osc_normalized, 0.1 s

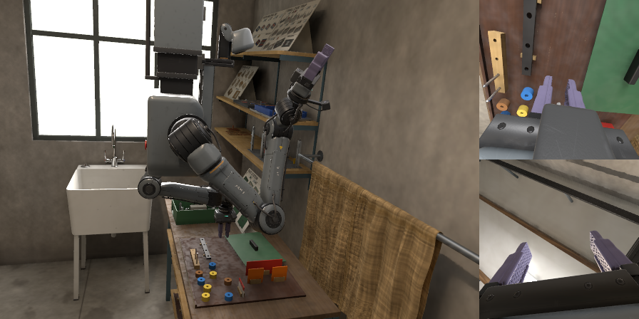R 394 -308 963, 26 -46 85, 53 80 27, 94. L 254 275 121, 0 1 -100, 100 10 0, 24. Base. Camera -33 -1288 914, 20 95 -25, 98 -19 8

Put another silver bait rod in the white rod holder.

[0.000, 0.000, 0.000, 0.000, 0.000, 0.000, -1.00, -0.028, -0.094, -0.018, 0.000, 0.007, 0.005, 0.49, 0.000, 0.000, 0.000]
